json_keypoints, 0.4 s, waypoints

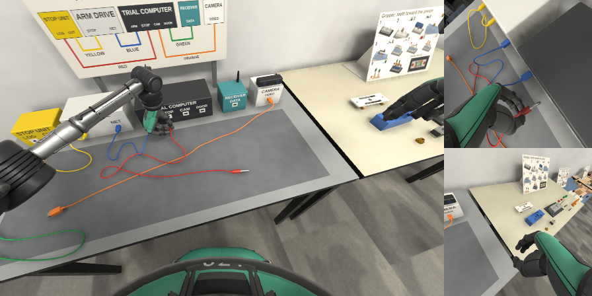R 420 -406 237, 5 32 -95, 68 -70 -20, 19, tips 17 49 121, 21 82 126, 4 83 125, -10 40 66, -21 39 59. L 561 203 47, 20 -46 -86, 25 -83 50, 6, tips 15 -35 124, 24 -58 125, 6 -55 125, -10 -42 56, -22 -41 51. Base. Head 0 49. Camera 115 0 527, 59 0 -80, 0 -100 0
{"right": {"points": [414.2, -444.7, 350.6, 406.5, -392.9, 240.9, 433.0, -420.0, 233.1], "thumb": [16.8, 48.8, 121.0], "index": [21.0, 82.3, 125.6], "middle": [4.1, 82.8, 125.3], "ring": [-10.1, 40.1, 66.2], "little": [-21.0, 39.4, 59.2]}, "left": {"points": [536.6, 258.1, 151.0, 563.8, 191.8, 53.9, 557.2, 213.4, 40.8], "thumb": [15.4, -35.4, 123.7], "index": [23.6, -58.1, 125.5], "middle": [6.0, -55.0, 124.7], "ring": [-10.1, -42.3, 56.2], "little": [-21.7, -41.4, 51.3]}, "base": [0.0, 0.0, 0.000], "head": [-0.001, 0.848]}

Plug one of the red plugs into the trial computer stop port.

{"right": {"points": [413.9, -445.1, 350.6, 406.2, -393.1, 241.0, 432.8, -420.4, 233.1], "thumb": [16.4, 48.2, 120.9], "index": [21.0, 82.4, 125.6], "middle": [4.1, 83.0, 125.9], "ring": [-10.2, 40.2, 65.3], "little": [-21.5, 39.5, 58.5]}, "left": {"points": [551.0, 261.3, 150.2, 578.6, 198.5, 51.3, 573.6, 215.1, 41.4], "thumb": [17.3, -53.1, 117.0], "index": [21.9, -48.5, 122.1], "middle": [5.8, -47.0, 120.8], "ring": [-10.5, -41.8, 56.6], "little": [-21.2, -41.0, 51.7]}, "base": [0.0, -0.2, 0.000], "head": [-0.002, 0.847]}
